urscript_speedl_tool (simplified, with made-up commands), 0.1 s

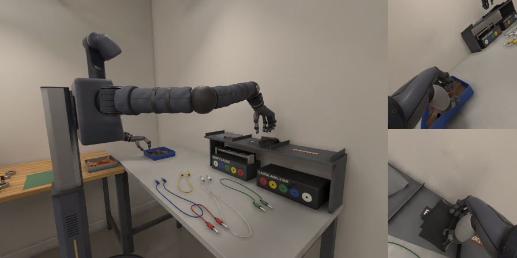R 333 151 895, 0 100 0, 83 1 55, 44, tips 15 17 124, 21 77 125, 4 77 126, -13 77 122, -28 79 109. L -364 345 1325, 50 86 2, -85 50 -18, 25, tips 15 -27 124, 21 -67 125, 4 -67 126, -13 -67 121, -28 -70 109. Base. Camera 432, 0 15 99, 100 2 0

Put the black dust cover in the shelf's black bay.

right: speedl(in_tool([0.002, 0.060, 0.047, -0.03, 0.02, 0.04]), a=5)
right: rq_move(137)
right: set_thumb([0.000, 0.000, 0.000])
right: set_index([0.000, 0.000, 0.000])
right: set_middle([0.000, 0.000, 0.000])
right: set_ring([0.000, 0.000, 0.000])
right: set_little([0.000, 0.000, 0.000])
left: speedl(in_tool([0.000, 0.000, 0.000, 0.00, 0.00, 0.00]), a=5)
left: rq_move(189)
left: set_thumb([0.000, 0.000, 0.000])
left: set_index([0.000, 0.000, 0.000])
left: set_middle([0.000, 0.000, 0.000])
left: set_ring([0.000, 0.000, 0.000])
left: set_little([0.000, 0.000, 0.000])
set_base([0.000, 0.000, 0.00])
